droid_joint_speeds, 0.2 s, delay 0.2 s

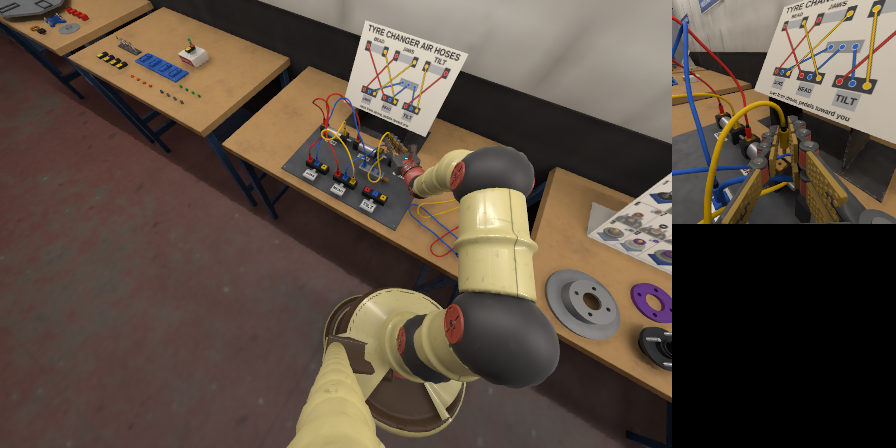R joints 1 8 67 77 147 55 13, 766 109 155, 89 43 -19, 44 -90 3, 12. Torso joints 249. Base. Camera 38 203 858, 41 7 -91, 18 -98 0

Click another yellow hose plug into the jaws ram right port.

[0.00, 0.00, 0.00, 0.00, 0.00, 0.00, 0.00, 1.00, 0.000, 0.000, 0.000, 0.00]
